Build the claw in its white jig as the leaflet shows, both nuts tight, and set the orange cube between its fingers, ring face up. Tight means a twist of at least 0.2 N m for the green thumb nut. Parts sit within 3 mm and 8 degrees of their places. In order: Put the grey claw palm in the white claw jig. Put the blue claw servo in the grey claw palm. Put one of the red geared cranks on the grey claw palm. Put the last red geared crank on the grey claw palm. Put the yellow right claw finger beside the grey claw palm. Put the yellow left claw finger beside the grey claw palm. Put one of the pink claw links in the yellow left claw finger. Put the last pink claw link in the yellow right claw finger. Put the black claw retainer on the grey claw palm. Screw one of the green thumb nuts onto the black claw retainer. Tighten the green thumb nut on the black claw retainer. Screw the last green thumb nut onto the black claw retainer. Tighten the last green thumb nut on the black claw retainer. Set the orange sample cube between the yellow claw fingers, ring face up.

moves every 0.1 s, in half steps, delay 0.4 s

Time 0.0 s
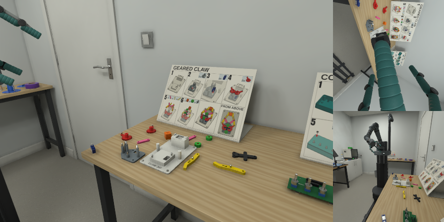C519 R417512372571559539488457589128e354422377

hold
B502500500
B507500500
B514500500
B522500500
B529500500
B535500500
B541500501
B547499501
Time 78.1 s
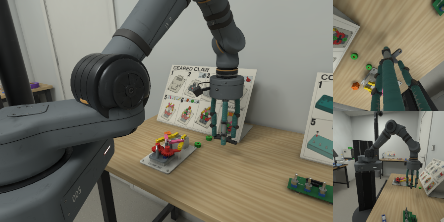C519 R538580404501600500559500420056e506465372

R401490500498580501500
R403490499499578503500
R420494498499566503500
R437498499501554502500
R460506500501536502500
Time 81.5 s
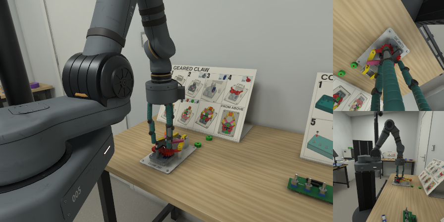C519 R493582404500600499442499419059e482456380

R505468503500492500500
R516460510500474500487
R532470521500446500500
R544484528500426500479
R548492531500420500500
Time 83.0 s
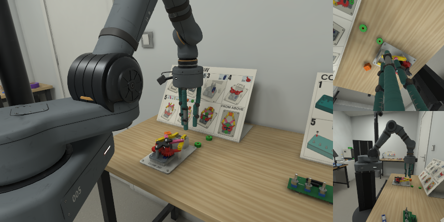C519 R517574420500600499572500430033e495463381

R506558505
R500542500
R500524500
R500510500
R500502500500500500500
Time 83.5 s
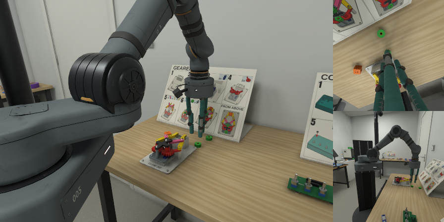C519 R525586425499600499594501467033e502472387

hold
hold
R498508501
R497516499
R499522498
R500522500
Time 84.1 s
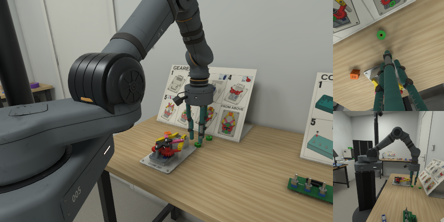C519 R525591425500600500594500467033e503475389

R501516502
R501510502
R500508500
R500506500500500500478
hold
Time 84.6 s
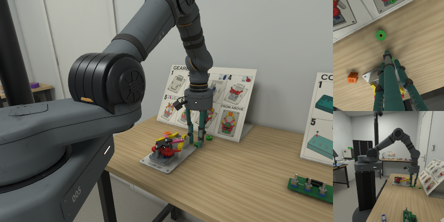C519 R525596424499600500594500467033e504478391

R500500500
hold
hold
hold
hold
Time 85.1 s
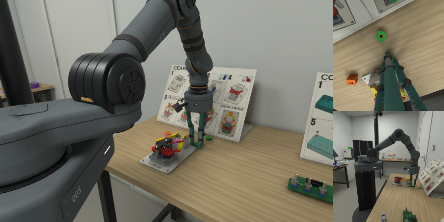C519 R525597425499600500594500467025e505479391

hold
R500474500
R497446499499496498500
R487426492499472498500
R472426484498446501500
R463450476498428501500
R459476475498418501500
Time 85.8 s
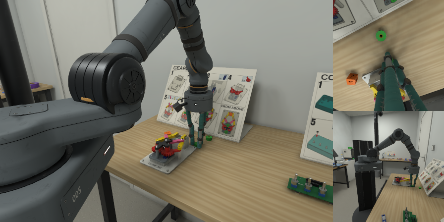C519 R525593425500600500595500467024e503475389

R459490475498412501500
R457492476498412501500
R458492473499414503500
R458490473498412501500
R458492473498412501500
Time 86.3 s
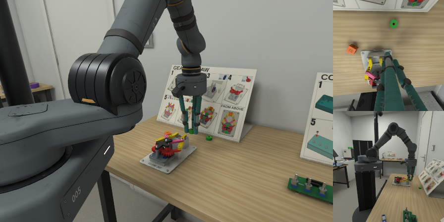C519 R516580420501600500597499526024e496465380

R456492474498412501500
R456492474498412501500
R459492475498416501500
R466494477498428501500
R472498484499442503500
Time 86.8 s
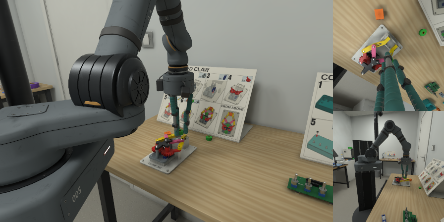C519 R505578412501600500547500588024e490460374

R482504489499460503500
R490510495498480501500
R497508497500492500500
hold
R500500500
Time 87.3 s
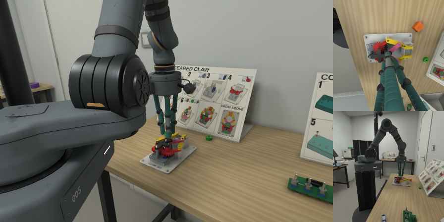C519 R496576407500600500486500599024e486457370

hold
hold
R500500500
hold
R500504500
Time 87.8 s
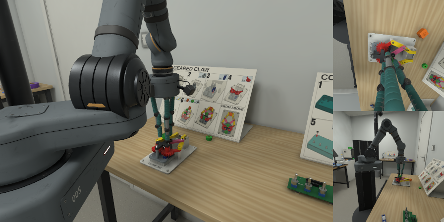C519 R495577406500600500476500597024e486458370

R500506500
R500506500
R500504500
R500504500
R500504500
R500504500
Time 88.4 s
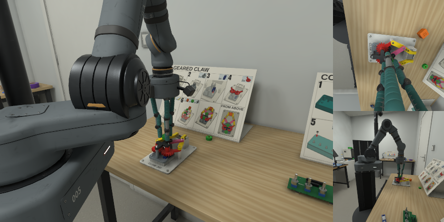C519 R495578406500600500476500597024e486458371

hold
R500500500
hold
hold
hold
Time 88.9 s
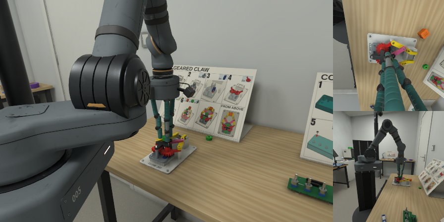C519 R495579406500600500476500597024e486458371

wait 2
R500500500500520500500
R500500500500546500500
R500502500500574500500
R500502500500594500500
R500500500500602500500
R500500500500604500500
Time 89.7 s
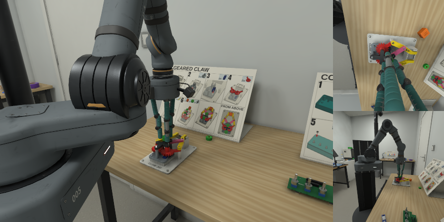C519 R495579406500600500486500599024e486458371

R500500500500604500500
R500500500500604500500
R498500501500606500500
R500502500500604500500
R500502500500604500500
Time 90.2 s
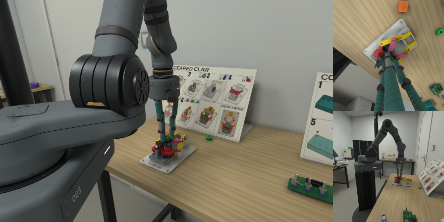C519 R495579406500600499568501573024e486458372

R500500500500604500500
R500500500500606500500
R500500500500604500500
R500500500500604500500
R500502500500606500500
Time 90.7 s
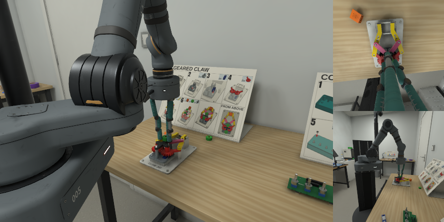C519 R495579406500600500599500485024e485457374

R500500500500606500500
R500500500500604500500
R500500500500604500500
R498502501499604498500
R498502501499604498500
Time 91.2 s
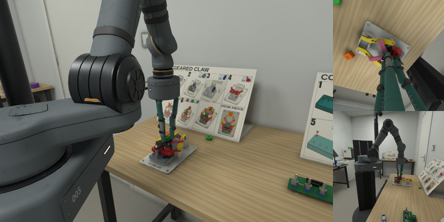C519 R495579406500600500543500410024e484456375

R500502500500604500500
R500502500500604500500
R500502500500604500500
R500502500500606500500
R500502500500602500500
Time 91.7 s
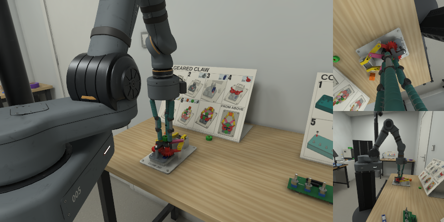C519 R495579406500600499449499414024e483456377

R500502500500582500500
R500502500500560500500
R500500500500532500500
hold
hold
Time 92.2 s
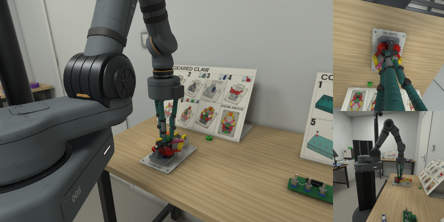C519 R495579406500600500400500491024e482455378

hold
R500502500500500500510
hold
hold
hold
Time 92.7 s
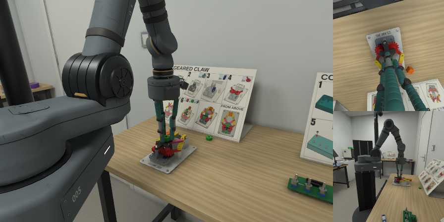C519 R495579406500600499401500511024e481455379

R500500500500496500500
R500498500500478500500
R501500502500456500500
R501500502500428500500
R500500500500406500500
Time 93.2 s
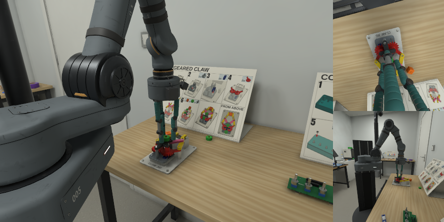C519 R495579406500600499401500510034e481455379

R500500500500398500500
R500500500500394500500
R500500500500394500500
R500500500500394500500
R500500500500396500500
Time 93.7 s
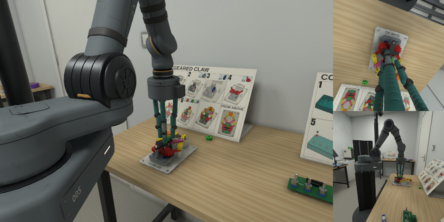C519 R495579406500600499417500444034e482456378

R499500498499394503500
R499500498499396503500
R501500502500396500500
R500500500500394500500
R500500500500394500500
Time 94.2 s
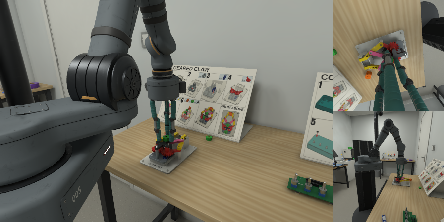C519 R495579406500600499501499400034e484456376

R500500500501394502500
R500500500499394503500
R500500500498396501500
R499500503500394500500
R500500500500394500500
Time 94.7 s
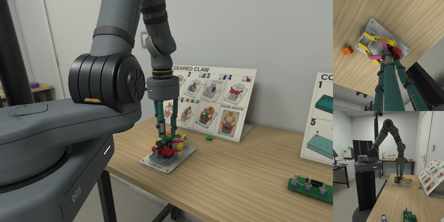C519 R495579406500600500584499445034e485457374

R499500498500394500500
R500500500500394500500
R500500500500396500500
R500500500498396501500
R500500500498394501500
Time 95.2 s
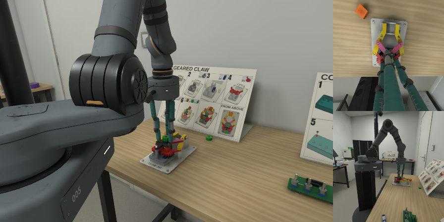C519 R495579406500600499596500529034e485458373

R500500500500394500500
R500500500500394500500
R500500500500394500500
R500500500498400501500
R500500500498416501500
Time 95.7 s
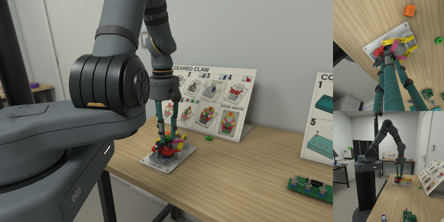C519 R495579406500600499520501598034e486458372

R501500502500438500500
R500500500500468500500
R500500500500490500500
hold
R500500500500500500476
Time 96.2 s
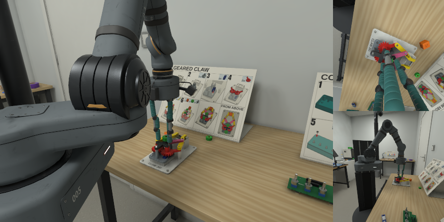C519 R495579407500600499441501581034e486459371

hold
hold
hold
hold
hold
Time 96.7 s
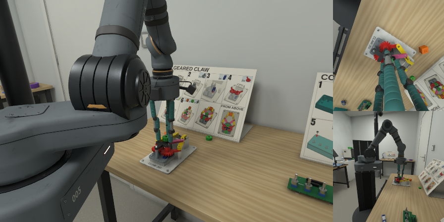C519 R495579406500600499438501578032e486459371

hold
hold
R500500500502522499500
R500498500503548501500
R500498500501576502500
R501500502500594500500
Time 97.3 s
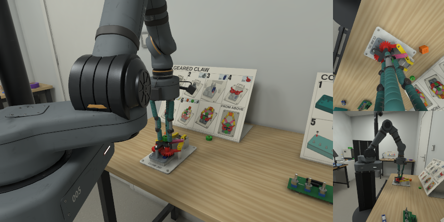C519 R495579406500600499438501578025e486459371

R501500502500604500500
R500500500500604500500
R500500500500606500500
R500500500500606500500
R500500500500606500500
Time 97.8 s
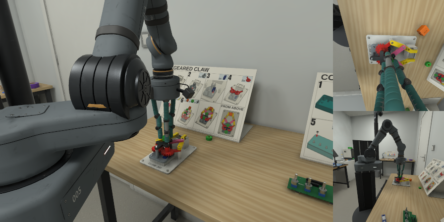C519 R495579406500600499504501600025e486459371

R500500500500604500500
R500500500500604500500
R500500500502606499500
R498500501502606499500
R500500500500606500500
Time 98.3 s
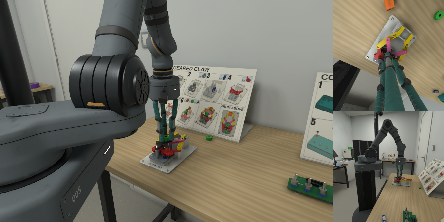C519 R495579406500600499585500553025e486458373

R500500500500606500500
R500500500500604500500
R500500500500606500500
R500500500500606500500
R500500500500606500500
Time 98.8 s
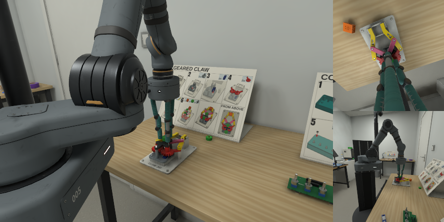C519 R495579406500600499591500459025e485457374

R500500500500606500500e493494511
R500500500500604500500
R498500501500604500500
R498500501500606500500
R500500500500606500500
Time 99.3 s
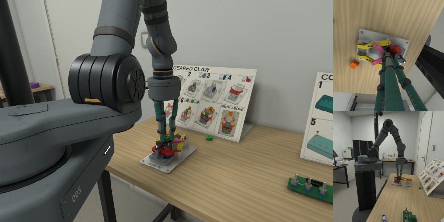C519 R495579406500600499525500403025e485457375

R500500500500606500500
R500500500500606500500
R500500500500604500500
R500500500500602500500
R500500500500584500500
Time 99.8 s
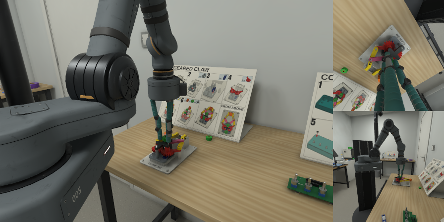C519 R495580406500600500426500432025e483456377

R500500500500560500500
R500500500500532500500
hold
hold
R500498500500500500510
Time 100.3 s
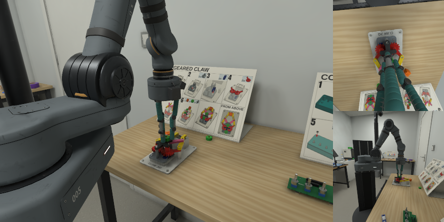C519 R495580406500600500400500503025e482455379

R500498500500496500509
R498500501500478500500
R500500500500454500500
R500500500500426500500
R500500500500406500500
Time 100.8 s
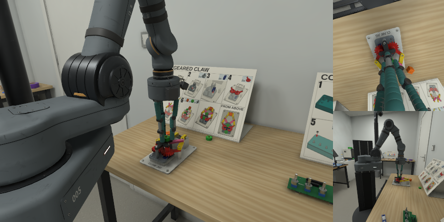C519 R495579406500600500401500511031e481455379

R500500500500398500500
R500500500500394500500
R500500500500394500500
R500500500500396500500
R501500502500396500500
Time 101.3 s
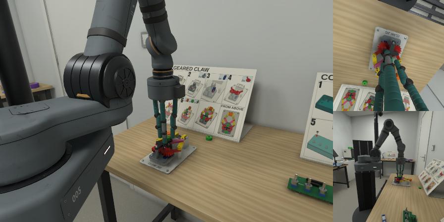C519 R495579406500600500417500444034e482455378

R500500500500396500500
R500500500498394501500
R500500500498394501500
R500500500501394502500
R500500500501396502500
